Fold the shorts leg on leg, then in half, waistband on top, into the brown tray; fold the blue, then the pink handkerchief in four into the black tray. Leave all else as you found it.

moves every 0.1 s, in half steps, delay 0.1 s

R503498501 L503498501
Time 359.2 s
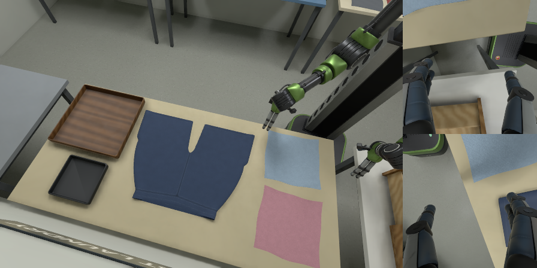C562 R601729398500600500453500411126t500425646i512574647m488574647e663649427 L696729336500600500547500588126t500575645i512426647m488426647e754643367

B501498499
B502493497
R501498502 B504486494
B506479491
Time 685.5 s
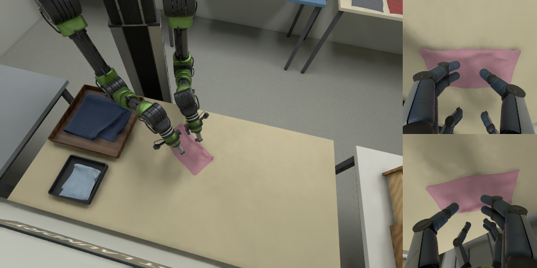C562 R481727354517598512443500582040t500471646i512528647m488528647e404702419 L499733371498600501557502418035t500527646i512474646m488474646e484711464

R498554504 L498574504
R497548502 L498564501
R498536501 L498552501
R498522501 L498532501
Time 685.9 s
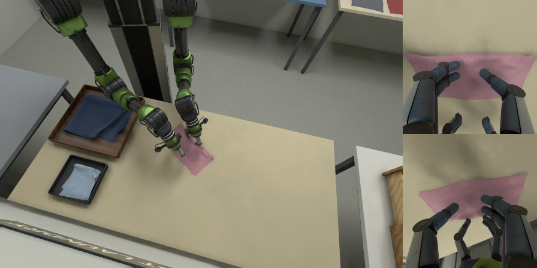C562 R481736354517598512443500582040t500471646i512528647m488528647e402703421 L499745371498600501557502418035t500527646i512474646m488474646e483711469

hold
hold
hold
hold
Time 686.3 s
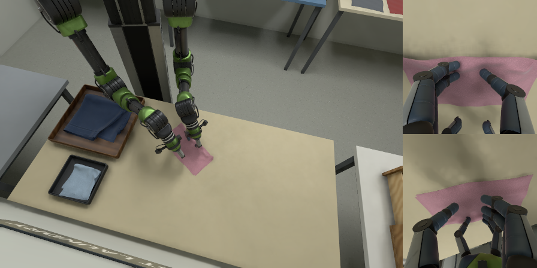C562 R481739354517598512443500582040t500471646i512528647m488528647e401703421 L499749371498600501557501418035t500527646i512474646m488474646e483710470

hold
L499500503
L499502503
L499506503
L498506501
L498508501
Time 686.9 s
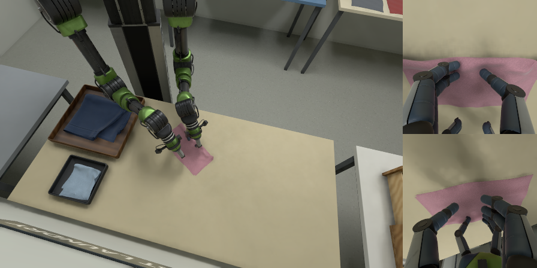C562 R481739354517598512443500582040t500471646i512528647m488528647e401703421 L499750371498600500557501418035t500527646i512474646m488474646e483710470

L498508501
Lt500501500
L497506502
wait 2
Lt500496500i500504500m500505500
hold
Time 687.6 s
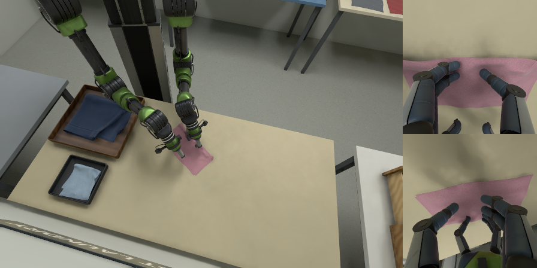C562 R481739354517598512443500582040t500471646i512528647m488528647e401703421 L499750371499600500557501418035t500526645i512474646m488474646e483710470

hold
L498504504t500496500i500504500m500505500
Li500504500m500505500
Lt500496500i500504500m500505500
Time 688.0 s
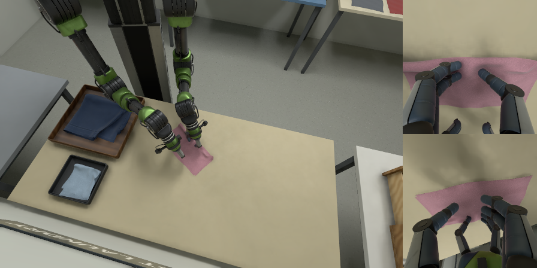C562 R481739354517598512443500582040t500471646i512528647m488528647e401703421 L499750371499600500557501418029t500524645i512477646m488478646e483710470

L499506503t500496500i500504500m500505500
Li500504500m500505500
Lt500496500i500504500m500505500
Li500504500m500505500
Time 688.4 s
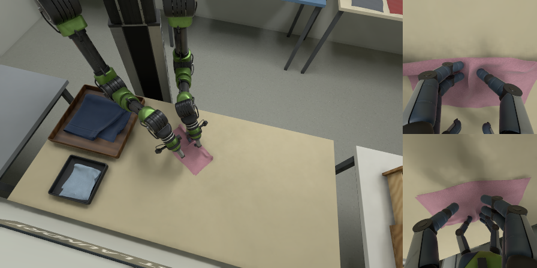C562 R481739354517598512443500582040t500471646i512528647m488528647e401703421 L499750371499600500557501418021t500521645i512481646m488484647e483710470

Lt500496500i500504500m500505500
L498504504t500496500i500504500m500505500
Lt500496500i500504500m500505500
L498506504t500496500i500504500m500505500
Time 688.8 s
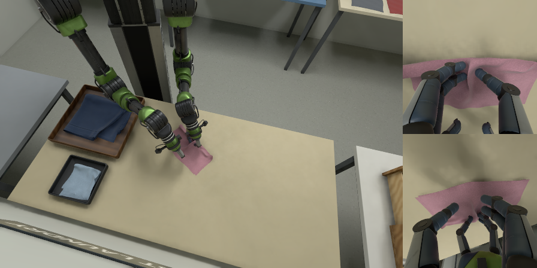C562 R481739354517598512443500582040t500471646i512528647m488528647e401703421 L499750371498600500557501418014t500518645i512485646m488488647e483710470

Lt500496500i500505500m500505500
Lt500496500i500505500m500505500
Lt500496500i500505500m500506500
L498506501t500495500i500505500m500506500
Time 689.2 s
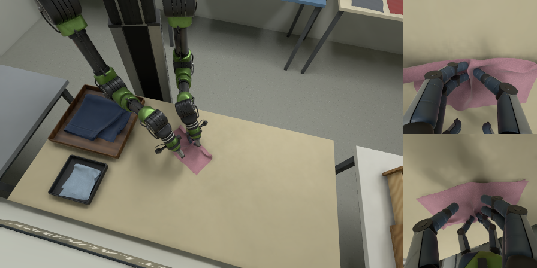C562 R481739354517598512443500582040t500471646i512528647m488528647e401703421 L499750371498600500557501418006t500514645i512489647m488493647e483710470

Lt500495500i500505500m500501499
L500506500t500500499i500505500
Lt500501499i500506499
L499504503t500499500i500501500m500501500
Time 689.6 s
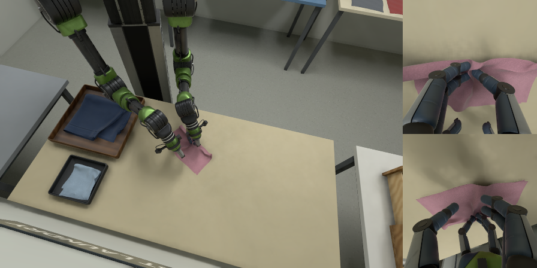C562 R481739354517598512443500582040t500471646i512528647m488528647e401703421 L499750371498600500557501418001t500512646i512493647m488494647e483710470

Lt500488495i500508496m500508496
Lt500478489i500515492m500516492
L499504503t500472484i500521488m500521488
hold
